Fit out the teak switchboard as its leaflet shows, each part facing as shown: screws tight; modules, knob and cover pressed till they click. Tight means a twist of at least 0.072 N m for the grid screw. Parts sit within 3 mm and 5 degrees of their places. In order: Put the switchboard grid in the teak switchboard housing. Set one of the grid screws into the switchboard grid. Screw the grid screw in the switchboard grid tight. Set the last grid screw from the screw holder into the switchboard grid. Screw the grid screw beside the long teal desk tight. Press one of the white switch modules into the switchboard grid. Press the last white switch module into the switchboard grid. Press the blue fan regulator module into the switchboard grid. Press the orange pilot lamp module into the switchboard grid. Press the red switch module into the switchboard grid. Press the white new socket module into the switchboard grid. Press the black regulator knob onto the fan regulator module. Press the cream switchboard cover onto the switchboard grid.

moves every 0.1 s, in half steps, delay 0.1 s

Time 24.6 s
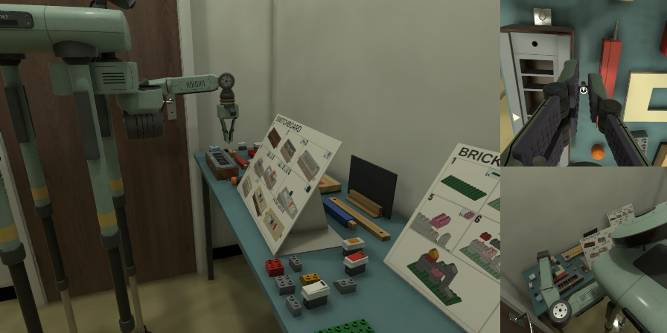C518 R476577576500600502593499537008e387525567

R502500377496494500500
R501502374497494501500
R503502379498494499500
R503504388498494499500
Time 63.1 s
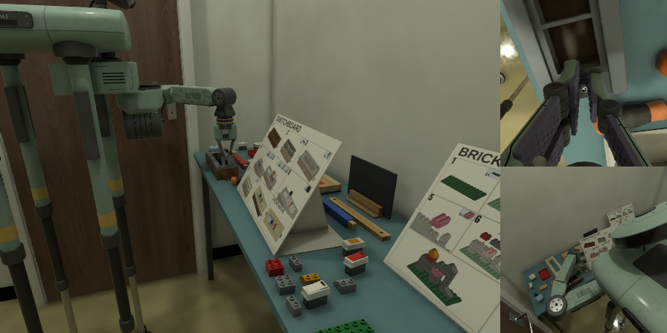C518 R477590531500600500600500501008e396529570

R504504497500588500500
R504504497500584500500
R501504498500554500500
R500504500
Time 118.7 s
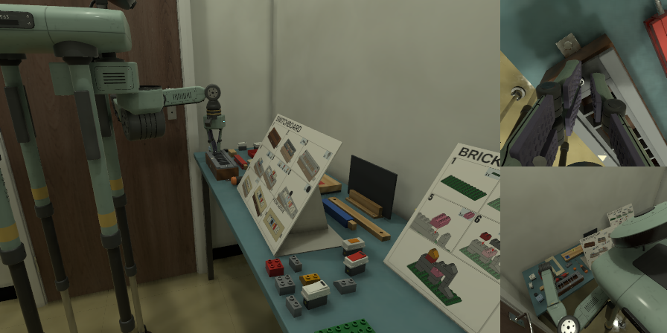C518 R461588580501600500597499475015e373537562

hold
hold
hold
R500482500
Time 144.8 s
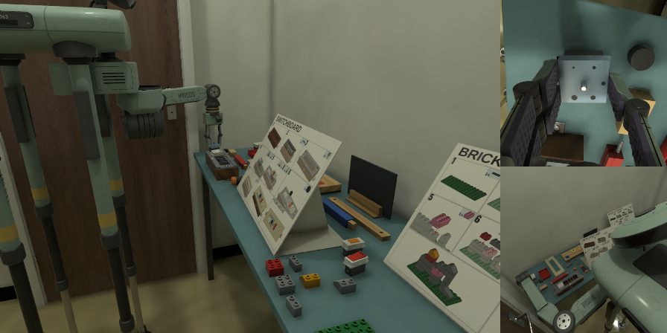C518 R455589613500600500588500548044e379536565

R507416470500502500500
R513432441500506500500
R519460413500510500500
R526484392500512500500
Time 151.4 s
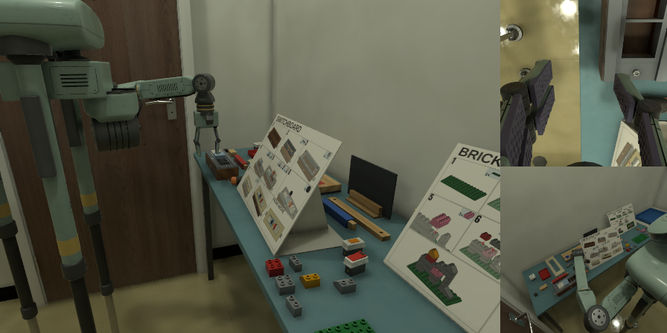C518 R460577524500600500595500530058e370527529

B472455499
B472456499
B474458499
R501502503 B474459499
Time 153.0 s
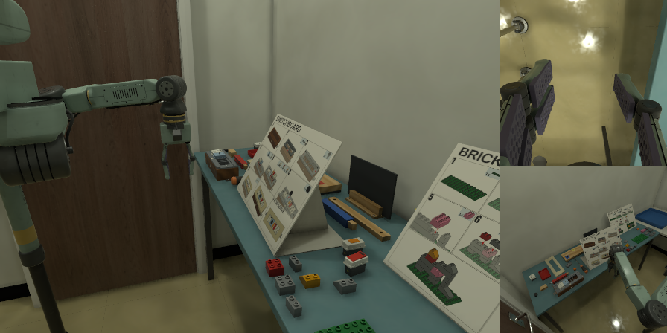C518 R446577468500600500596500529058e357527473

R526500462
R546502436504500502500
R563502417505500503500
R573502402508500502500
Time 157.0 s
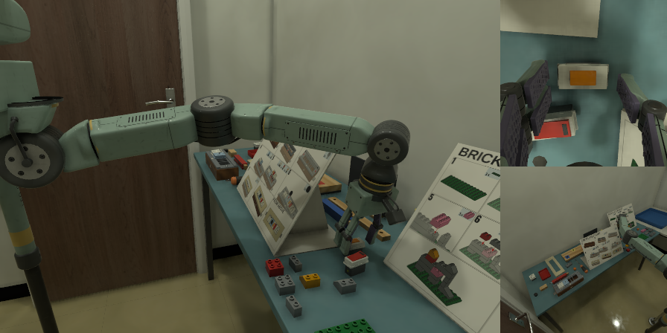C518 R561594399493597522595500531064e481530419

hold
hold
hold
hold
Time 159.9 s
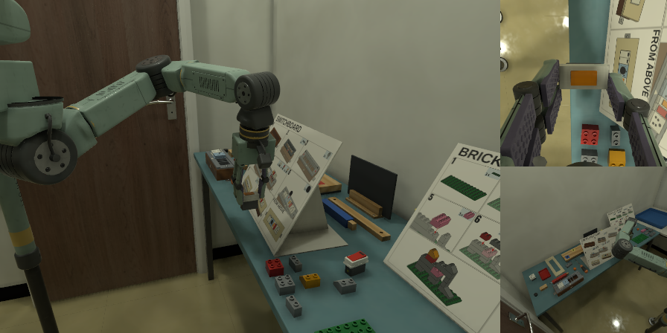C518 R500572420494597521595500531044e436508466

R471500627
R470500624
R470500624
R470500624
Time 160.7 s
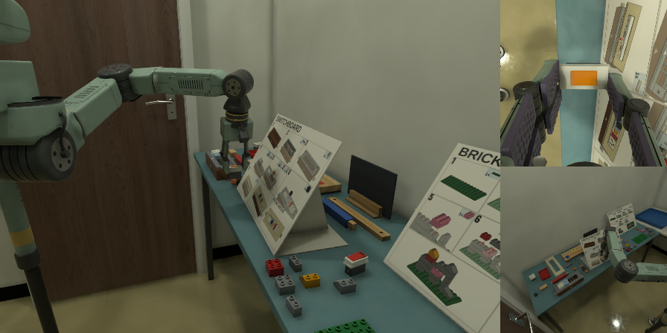C518 R488572472493598521595500531044e404513478

R469500626
R470500624
R472500625
R471500627
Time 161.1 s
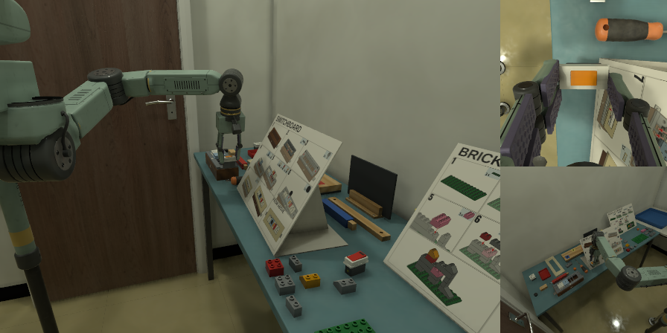C518 R482572498493598521595500531044e396515479

R474500621
R473500623
R473500623
R472500620
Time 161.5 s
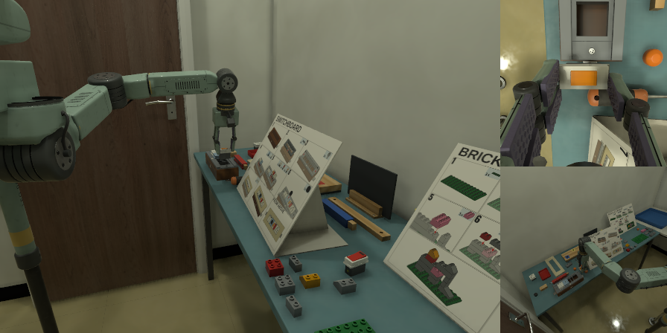C518 R476572524493598521595500531044e396518480

R475502606
R484506584
R492516550
R498524521
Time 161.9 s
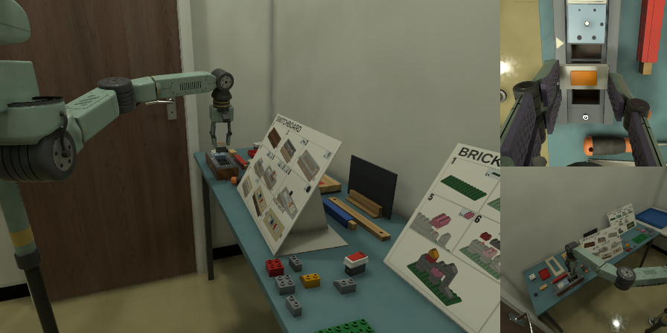C518 R471573547493598521595500531044e403522481

R502518505
hold
hold
hold
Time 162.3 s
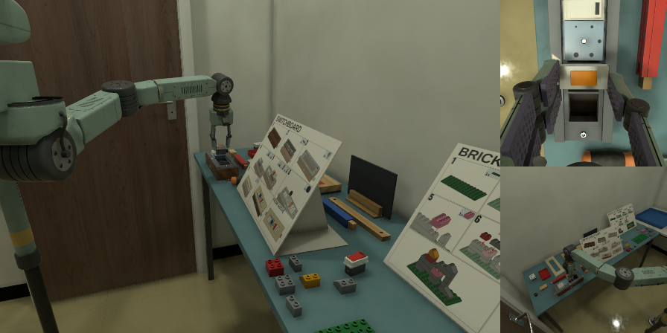C518 R471576550493597522595500531044e404524481

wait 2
R501516498
R500530500
R500534500
R500528500
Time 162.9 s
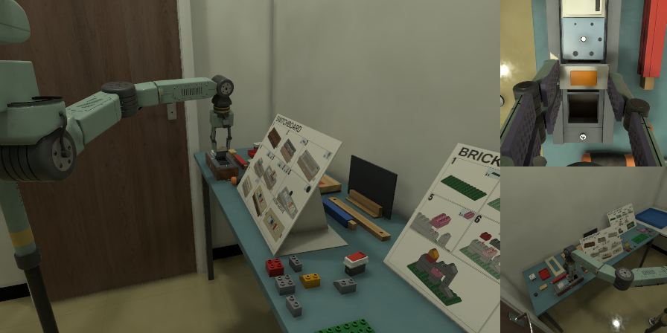C518 R471579550493597522595500531044e403525481

R500524500
R500520500
R500514500
hold
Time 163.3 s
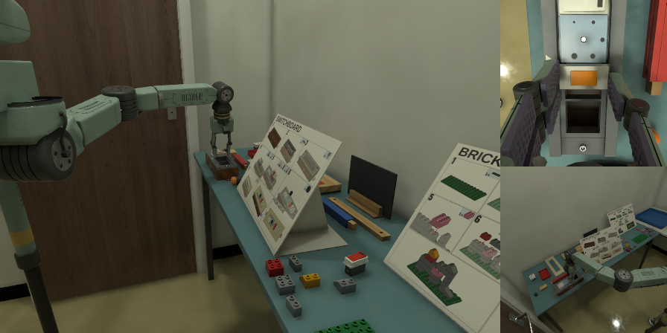C518 R471585550493597522595500531044e403527482

hold
R500500500500500500514
R500500500500500500510
hold
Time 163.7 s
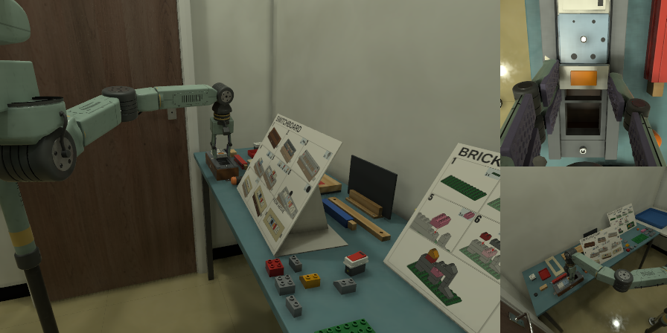C518 R471585550493597522595500531047e403528482

hold
hold
hold
R501500498488500496500
R501502498477500493500
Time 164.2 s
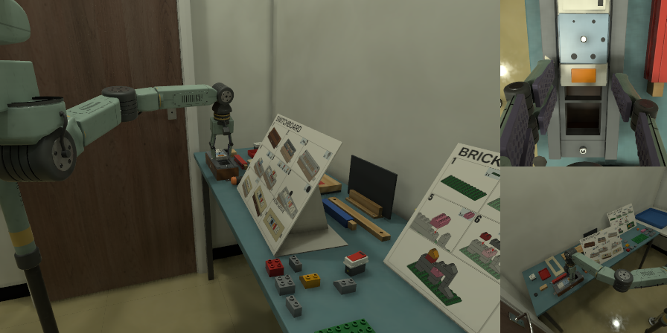C518 R471585550493597522595500531054e403528482

R501504498471500492500
R502506496471500490500
R502510496481500493500
R500514500
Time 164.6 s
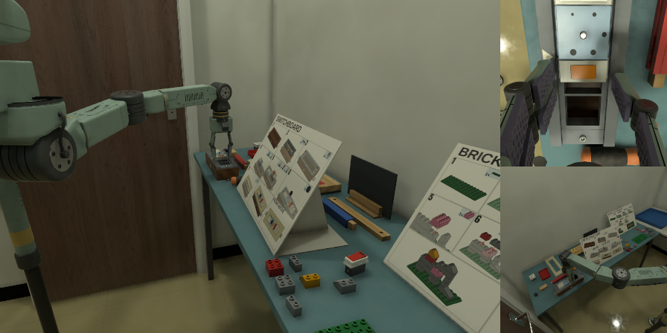C518 R471586549499600503595500531054e410531482

R500510500
hold
hold
R499500502500500500476
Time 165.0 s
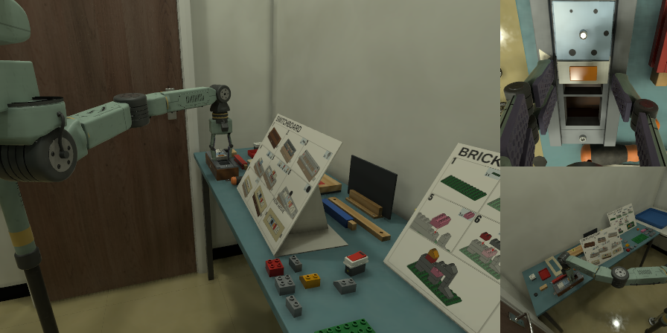C518 R471588549500600500595500531054e411532481

hold
hold
hold
hold
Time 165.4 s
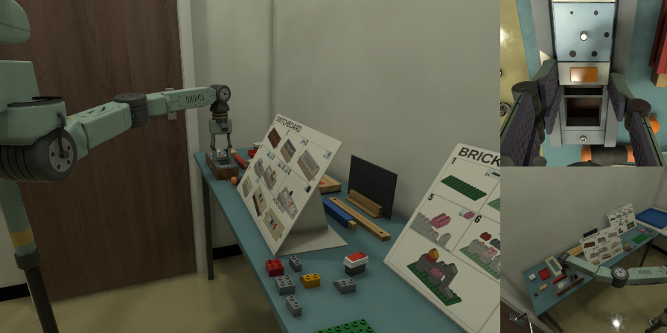C518 R471588549500600500595500531045e411532481

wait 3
R500502500
R500504500
R500508500
R500512500
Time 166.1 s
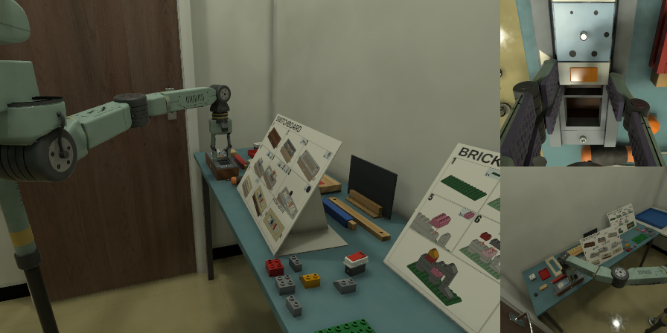C518 R471588549500600500595500531044e411532481

hold
hold
R500504500
R500498500
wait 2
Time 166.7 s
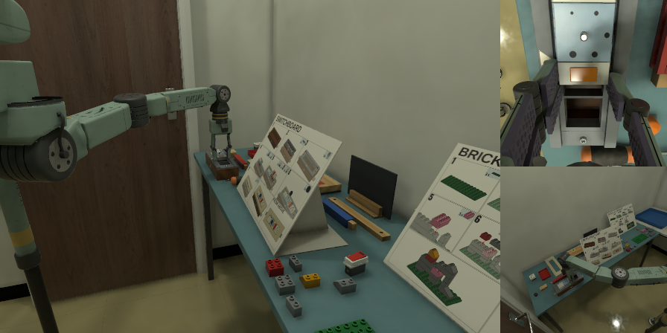C518 R471588549500600500595500531044e411532481

hold
hold
R501496498
hold
hold
R501496498500500500514
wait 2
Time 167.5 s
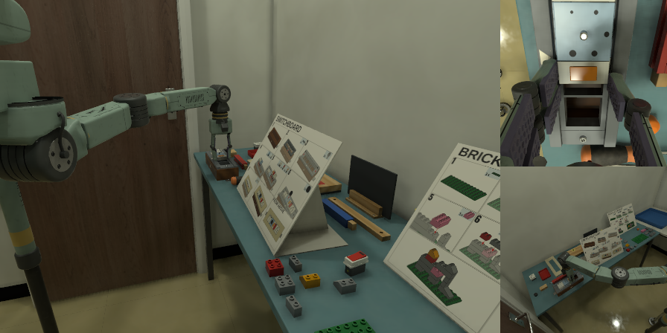C518 R471588549500600500595500531048e411532482

hold
hold
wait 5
R499502502
hold
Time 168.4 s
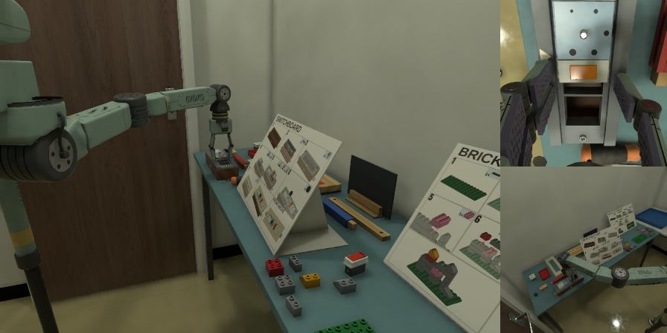C518 R471588549500600500595500531058e411532481

hold
hold
R500478500
R501458494500500500496
R508450462
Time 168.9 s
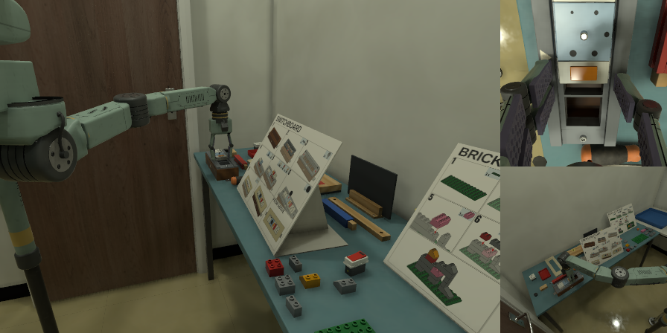C518 R471586549500600500595500531058e411532481

R515460427500498500500
R522476396
R525492378497496501500
R527500368497496501500
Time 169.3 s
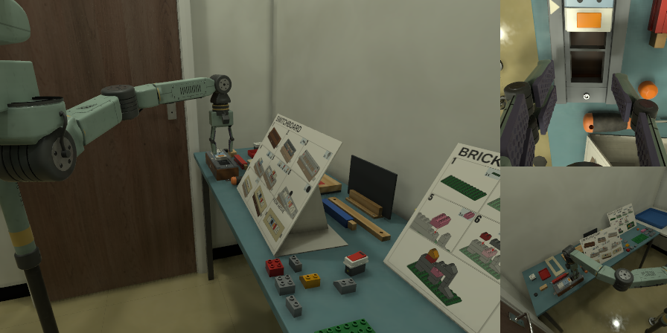C518 R474578536500600501595500532054e401526482

R526500367
R526500367498498499500
R527500368498496499500
R527502368
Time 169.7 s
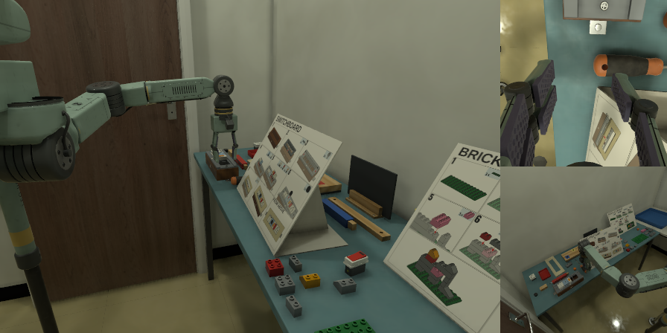C518 R479578508500600501594499534054e392524482

R528502366497498501500e509500500
R527500368496496500500e518498500
R528500366e532492499
R527500368497498501500e539490498
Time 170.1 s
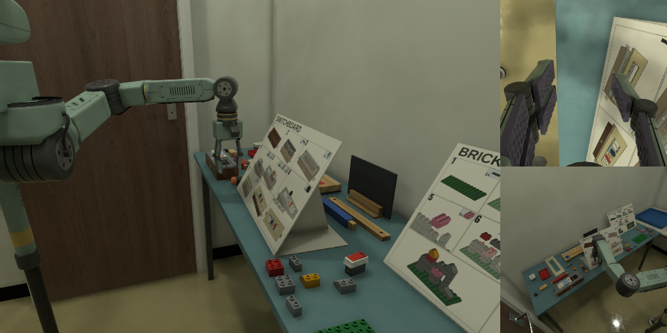C518 R484578481500600501593500536054e394522481

R527500368498498499500e547488495
R528500366498496499500e557486493
R527500368
R527500368497498501500
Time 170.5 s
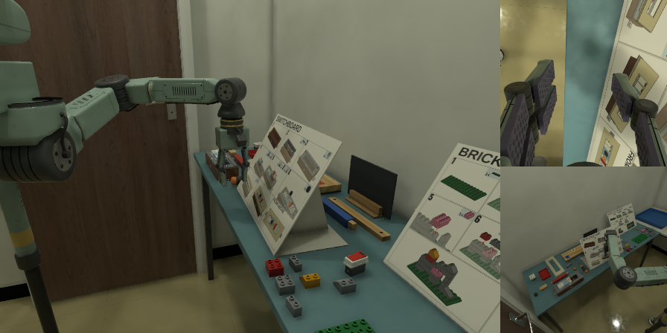C518 R489578453500600501592500538054e403519480

R526500367497498501500
R526500370498496499500
R526500370
R527500368500498500500
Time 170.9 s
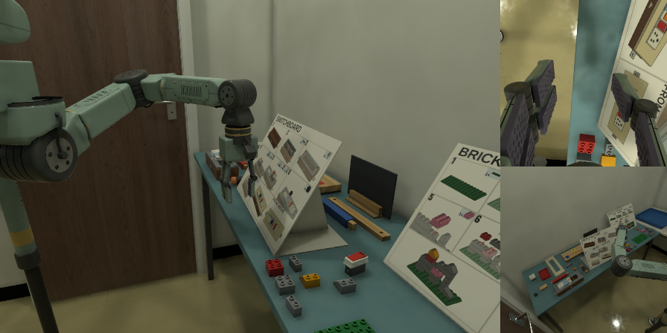C518 R494578426500600500591500540054e419516476

R527500368498498499500
R527500368498496499500
R527500372
R531500374498498499500
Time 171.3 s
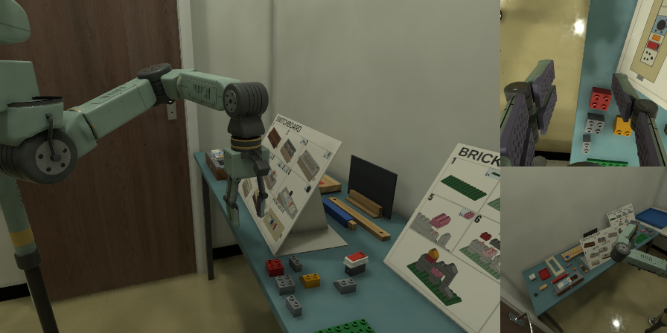C518 R500578398500600501591500542054e440512466

R542500380498498499500
R573500407
R603500445498498499500
R621500492
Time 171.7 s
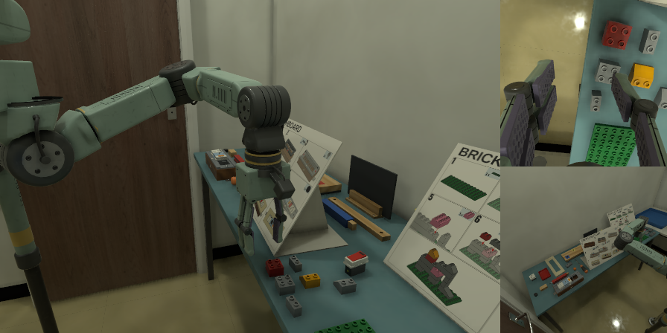C518 R509578373500600501590500544054e460511448

R627500525
R627500543
R628502548501500498500
R616508546
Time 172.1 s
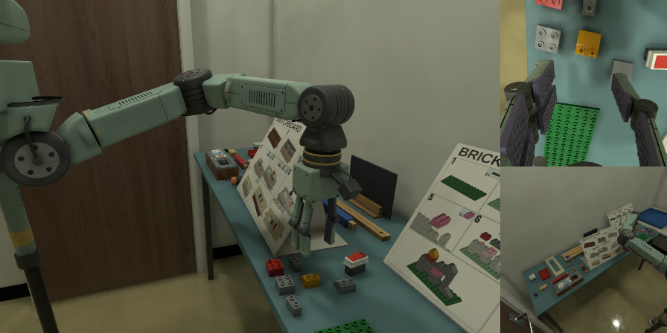C518 R535578375499600500590501545054e470516437

R599516540
R572530530
R542544519
R520548513
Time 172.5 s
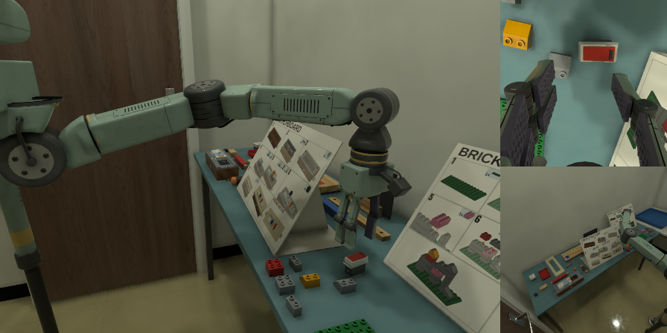C518 R555581381499600500589501545054e477522426

R508542506
R503524504
R501510503
hold
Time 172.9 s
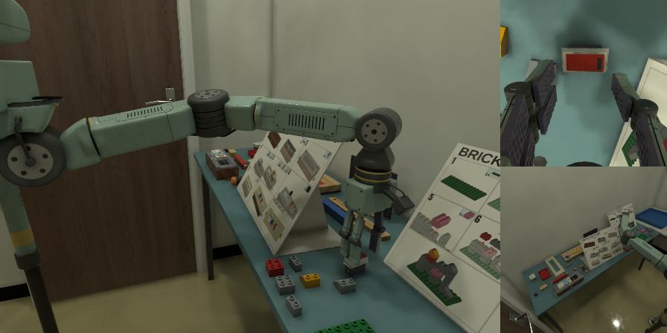C518 R558589383500600500590500545054e478527425

hold
R499510502
R498522504
R499526502
